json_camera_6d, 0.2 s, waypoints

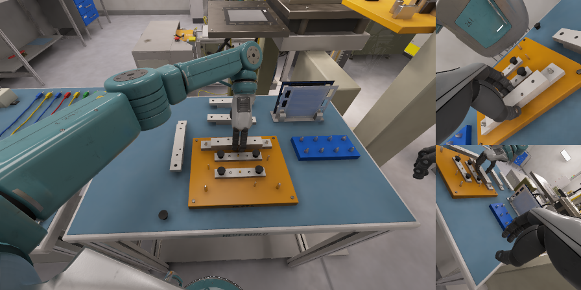R 417 70 343, -2 62 79, -46 -70 55, 29, tips 15 25 124, 23 68 125, 6 69 125. L 56 -12 533, -1 66 75, -4 -75 66, 31, tips 15 -24 124, 24 -70 125, 6 -70 126. Base. Head 18 50. Camera 445, 0 -64 -77
{"right": {"position": [0.417, 0.070, 0.343], "rotation": [-0.890, 0.348, -0.294, -0.455, -0.704, 0.545], "gripper": 0.029, "thumb": [0.015, 0.025, 0.124], "index": [0.023, 0.068, 0.125], "middle": [0.006, 0.069, 0.125]}, "left": {"position": [0.056, -0.012, 0.533], "rotation": [-0.999, 0.030, -0.033, -0.044, -0.751, 0.659], "gripper": 0.031, "thumb": [0.015, -0.024, 0.124], "index": [0.024, -0.070, 0.125], "middle": [0.006, -0.070, 0.126]}, "base": [0.000, 0.000, 0.000], "head": [0.313, 0.871]}

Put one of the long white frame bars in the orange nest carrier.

{"right": {"position": [0.417, 0.070, 0.343], "rotation": [-0.890, 0.348, -0.294, -0.455, -0.704, 0.545], "gripper": 0.029, "thumb": [0.015, 0.024, 0.124], "index": [0.023, 0.068, 0.125], "middle": [0.006, 0.068, 0.125]}, "left": {"position": [0.056, -0.018, 0.528], "rotation": [-0.998, 0.043, -0.044, -0.062, -0.750, 0.658], "gripper": 0.040, "thumb": [0.015, -0.019, 0.124], "index": [0.024, -0.074, 0.125], "middle": [0.006, -0.075, 0.125]}, "base": [0.000, 0.000, 0.000], "head": [0.313, 0.871]}
